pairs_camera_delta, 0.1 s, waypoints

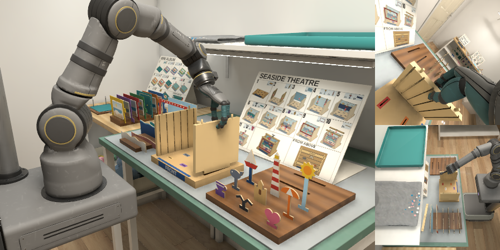R 89 -3 938, -2 96 27, 61 22 -76, 7, tips 13 28 105, 18 48 105, 4 48 105. Base. Camera 445, -2 -96 -29

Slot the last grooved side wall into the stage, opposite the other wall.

position x=+4 y=+3 z=+0 rotation rx=+0.5 ry=-0.8 rz=+0.4 grip=-7 thumb thumb_x=-1 thumb_y=+13 thumb_z=-4 index index_x=+0 index_y=-6 index_z=-2 middle middle_x=+1 middle_y=-7 middle_z=-3 | base forward=+0 left=+0 turn_left=+0.0
